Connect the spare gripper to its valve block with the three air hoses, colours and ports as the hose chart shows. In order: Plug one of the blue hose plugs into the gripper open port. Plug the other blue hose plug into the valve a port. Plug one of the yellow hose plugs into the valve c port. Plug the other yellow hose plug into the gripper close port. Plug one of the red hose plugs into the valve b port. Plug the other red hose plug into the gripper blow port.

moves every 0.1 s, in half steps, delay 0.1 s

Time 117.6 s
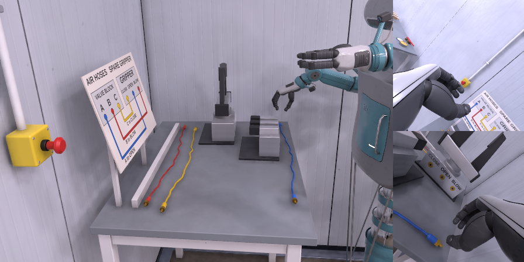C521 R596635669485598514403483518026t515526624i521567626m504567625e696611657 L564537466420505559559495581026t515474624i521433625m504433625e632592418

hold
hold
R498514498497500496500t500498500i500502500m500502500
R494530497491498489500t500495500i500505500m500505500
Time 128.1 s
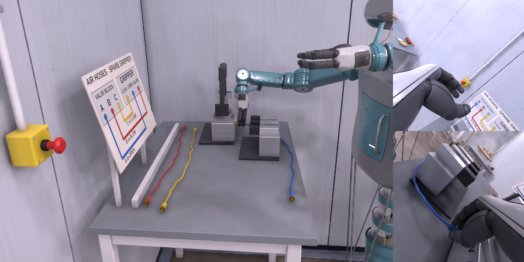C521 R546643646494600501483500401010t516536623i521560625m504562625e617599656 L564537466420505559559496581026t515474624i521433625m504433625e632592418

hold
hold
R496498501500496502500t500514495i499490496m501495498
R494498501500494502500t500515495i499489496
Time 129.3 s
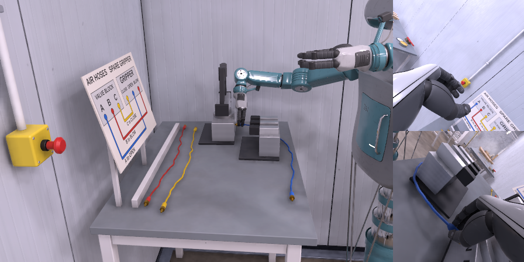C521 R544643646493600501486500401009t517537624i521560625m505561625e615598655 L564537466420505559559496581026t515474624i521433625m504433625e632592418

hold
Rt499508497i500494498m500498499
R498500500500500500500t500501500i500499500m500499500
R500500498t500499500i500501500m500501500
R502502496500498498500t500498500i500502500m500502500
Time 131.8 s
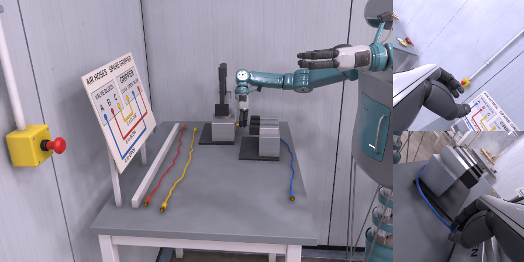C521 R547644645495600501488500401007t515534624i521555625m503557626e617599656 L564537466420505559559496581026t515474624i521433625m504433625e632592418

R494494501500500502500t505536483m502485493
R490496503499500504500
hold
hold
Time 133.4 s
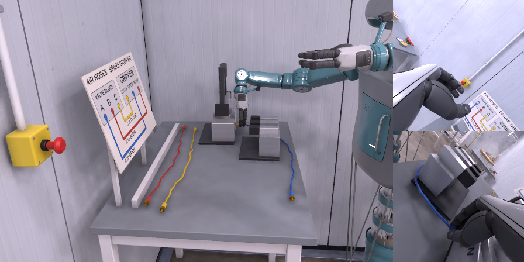C521 R545643645494600500488499401007t519534624i522556626m507557627e615598655 L565537466420505559559496581026t515474624i521433625m504433625e632592418

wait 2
R488498502500502502500
R492500501500502498500
R498500500
R504500499
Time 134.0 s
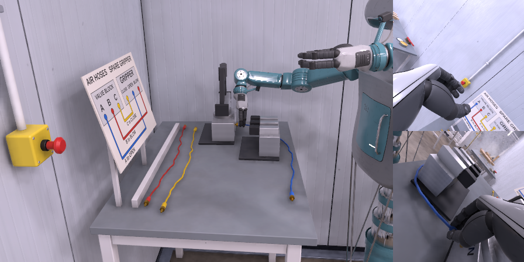C521 R545643645496600500488500401007t519534624i522556626m507556626e615598654 L564537466420505559559496581026t515474624i521433625m504433625e632592418

R504500499
Rt502536483i497475488
R498500498t501527489i498482492m498489494
R496500499t499510496i499497497m497500497
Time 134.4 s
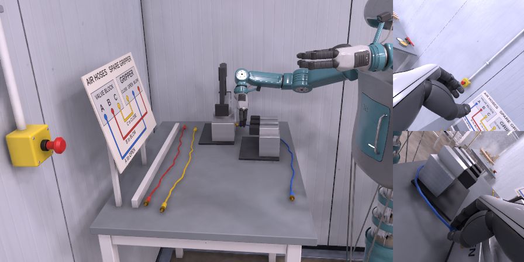C521 R546643645495600500487500401007t517533624i522555626m507556626e616599656 L564537466420505559559495581026t515474624i521433625m504433625e632592418

Rt498498499i500510500m497508499
R494498501t499496500i503510500m499509500
R494498499i502509500m499508500
Rt499497500i501503499m500503500
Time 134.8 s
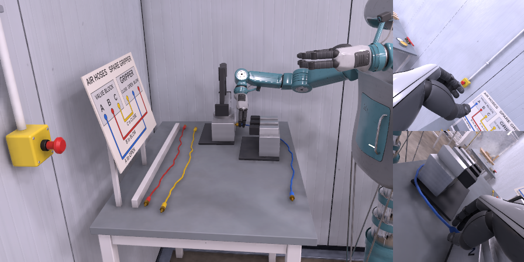C521 R545643645495600500487500401019t515530624i521564626m504564625e616599655 L564537466420505559559496581026t515474624i521433625m504433625e632592418

Ri500500499
Ri499499500m500499500
Rt500501500
hold
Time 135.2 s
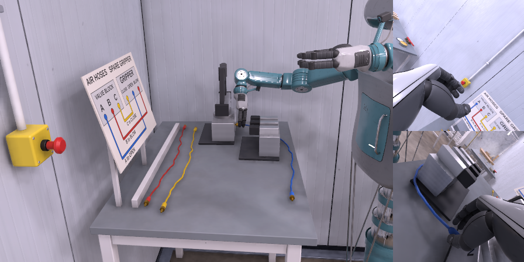C521 R545643645495600500487500401022t515528624i521565625m504565625e615599655 L564537466420505559559496581026t515474624i521433625m504433625e632592418

hold
hold
hold
hold
R504502502t500501500
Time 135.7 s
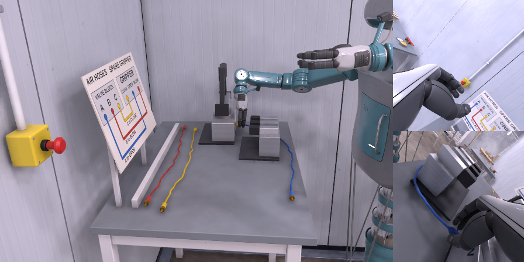C521 R545643645495600500487500401021t515529624i521565625m504565625e615599655 L564537466420505559559495581026t515474624i521433625m504433625e632592418

R508502503t501507498i500496499m500498499
Rt502518495i500489497m500494498
Rt503528489i499482493m500490496
Rt504530486i499482492m501490496
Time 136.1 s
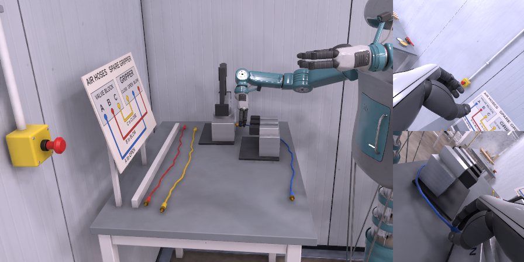C521 R546644646495600501487500401010t515535623i521559624m504561624e617599656 L564537466420505559559496581026t515474624i521433625m504433625e632592418

Rt504528486i499482492m501491496
Rt504528487m501491497
Ri500482493
Rt504529486i501481492m500490496
R498498498i501480492m500490496
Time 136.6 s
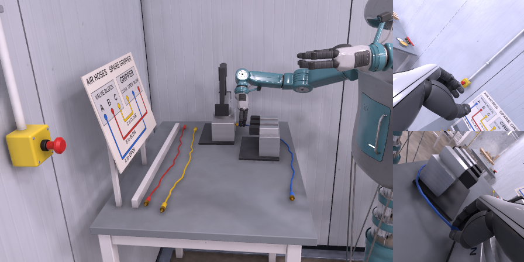C521 R547644646495600501487500401007t515537623i519559624m505560624e617599656 L564537466420505559559496581026t515474624i521433626m504433625e632592418

R496498499500500502500
R496498499t504531485m500489496
R496498499500500502500
Rt503532485i492485493
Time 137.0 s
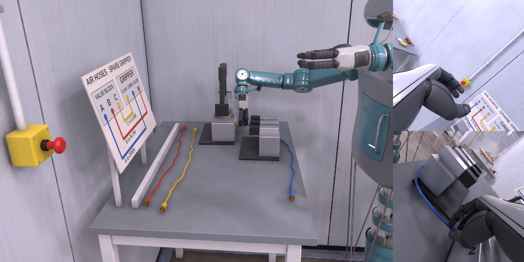C521 R546643646494600500487500401005t517537623i528554623m504559624e616599656 L564537466420505559559496581026t515474624i521433625m504433625e632592418

Rm501489495
Ri493483492m501488495
Rt504532484i496479490
hold
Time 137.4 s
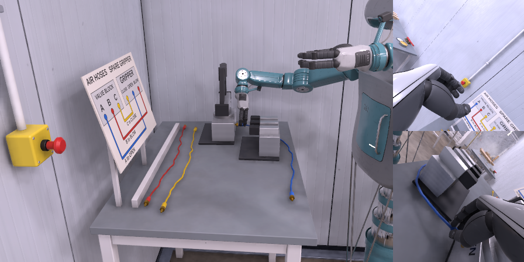C521 R547643646494600500488500401006t516537623i523557624m504559625e617599656 L564537466420505559559496581026t515474624i521433625m504433625e632592418

hold
R492502499500500502500
R490502499
R488504500501500504500
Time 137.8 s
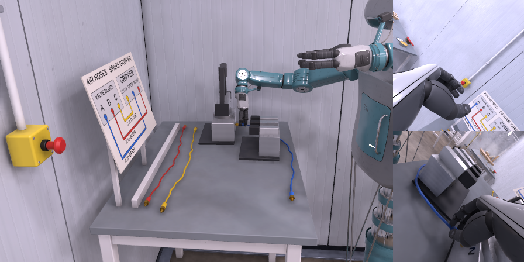C521 R546643646494600500488499401005t517537623i526556624m504559625e616599656 L564537466420505559559496581026t515474624i521433625m504433625e632592418

R488504500
R486502502
R484502502
R482502502
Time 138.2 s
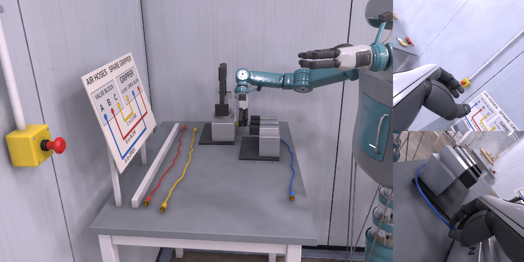C521 R546643646493600500488500401005t518537623i526557625m504559625e616599655 L565537466420505559559496581026t515474624i521433625m504433625e632592418

hold
hold
R492500499500502502500
R500498498500502500500
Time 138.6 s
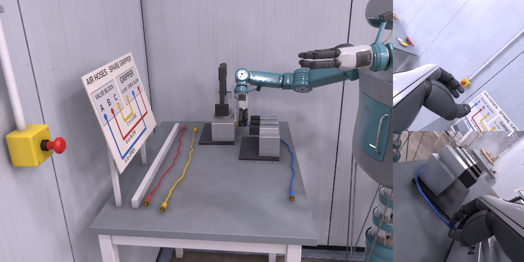C521 R546643646493600501488500401006t518538623i527557625m504559625e615599655 L565537466420505559559496581026t515474624i521433625m504433625e632592418

R498498502
R492500503500500502500
R487504504
R486506502
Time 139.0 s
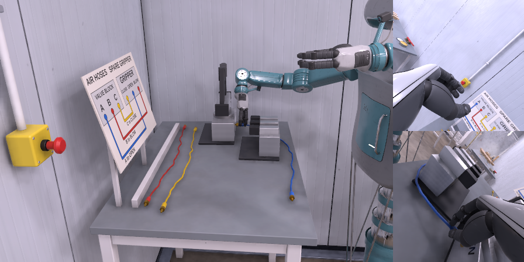C521 R546643646494600500488500401005t517538623i526557625m504559625e616599656 L564537466420505559559496581026t515474624i521433625m504433625e632592418

R486508500
hold
R488506498
R488502496
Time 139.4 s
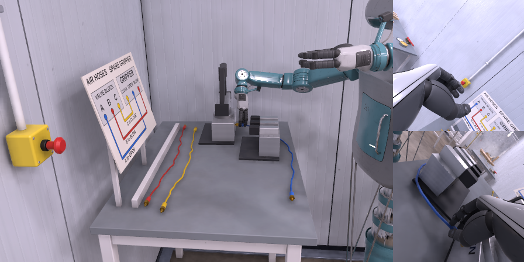C521 R546644646493600500488499401005t518538623i526557625m504559625e616599655 L565537466420505559559496581026t515474624i521433625m504433625e632592418

R488500496
hold
R486500500499502504500
R484502502
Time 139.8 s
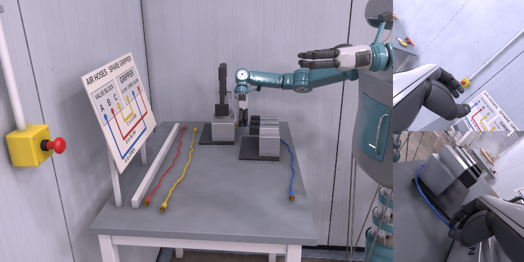C521 R546643646493600500488500401005t518538623i526557625m504559625e616599655 L564537466420505559559496581026t515474624i521433625m504433625e632592418

R482502502
R482504502
hold
R482502502
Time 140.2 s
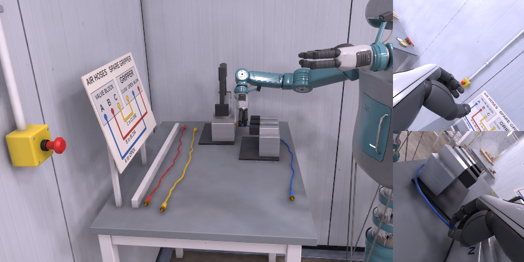C521 R546643646493600500488499401005t519538623i527557625m504559625e616599655 L565536466420505559559496581026t515474624i521433625m504433625e632592418

hold
hold
R488502500502500500500
R492502499500500498500
R496502499500502498500
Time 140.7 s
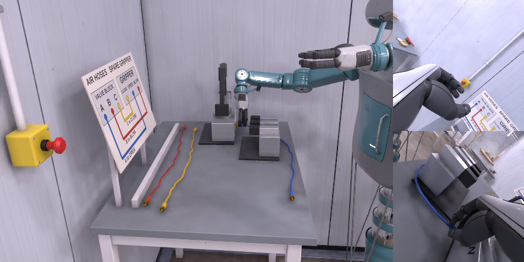C521 R546643646494600500488500401005t519538623i527557625m504559625e615599655 L565537466420505559559496581026t515474624i521433625m504433625e632592418

R500502498t501532485i493479490m501487494
R500502498500500500500t500523490i494485493m500491496
Rt499506498i496496498m500499499
Rt499494500i498506500m500505500
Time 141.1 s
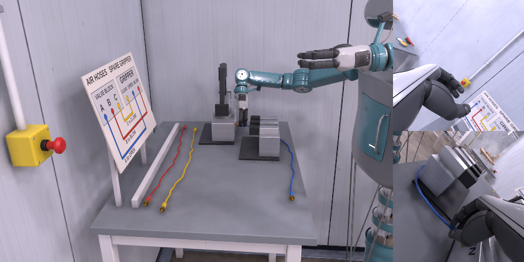C521 R546643646495600501488500401006t516537624i523557625m504559625e616599655 L564537466420505559559496581026t515474624i521433625m504433625e632592418

Rt499492501i498508501m500506500
R496502499t499492501i498508501m500506500
Rt499494500i499504500m500502500
Rt499498500i500501500
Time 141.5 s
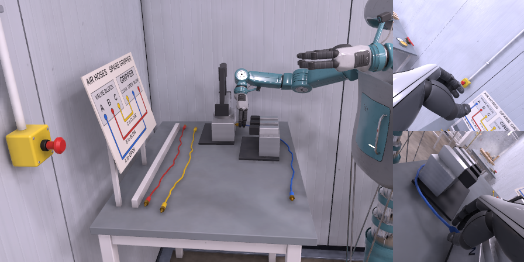C521 R546644645495600500488500401019t516530624i521564625m504564625e616599655 L564537466420505559559495581026t515474624i521433625m504433625e632592418

Rt500501500i500499500
hold
Ri500499500
R502502500t500502500i500499500
R506504501t500506499i500496499m500498500
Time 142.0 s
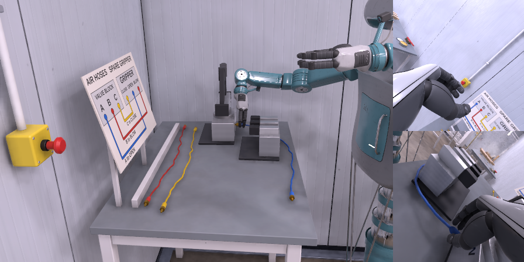C521 R546644645495600500488500401020t515529625i521564625m504565625e616599655 L564537466420505559559496581026t515474624i521433625m504433625e632592418

R508504501t500505500i500495500m500496500
Rt500505500m500496500
Rt500498500i500497500m500495500
Rt500498500i500495500m500495500
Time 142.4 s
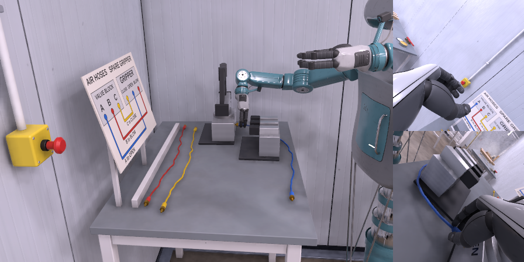C521 R547644646495600500488500401012t515533625i521560625m504561625e617599656 L564537466420505559559496581026t515474624i521433625m504433625e632592418

Ri500495500m500501500
Ri500495500m500501500
Rt501504499i500499499m500498499
Rt502514496i500493497m500494498
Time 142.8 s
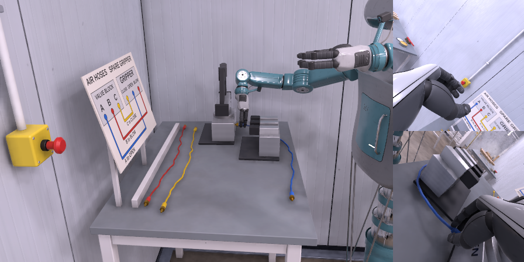C521 R547644646495600500488500401013t515531625i521556626m504560625e617600656 L564537466420505559559495581026t515474624i521433625m504433625e632592418

Rt502518494i499490495m500493497
Rt502518494i499488496m500494498
Rt502521492i499487494m501493497
Rt503524491i499485494m501491497
Ri499485493
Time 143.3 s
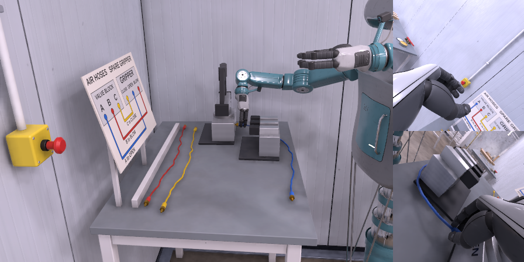C521 R547644646495600500488500401008t515534624i521555625m504558625e617600656 L564537466420505559559495581026t515474624i521433625m504433625e632592418

R498496502500500502500
R496496501t503525490i498484493m500491496
hold
Rt503528488i498482492m500489495
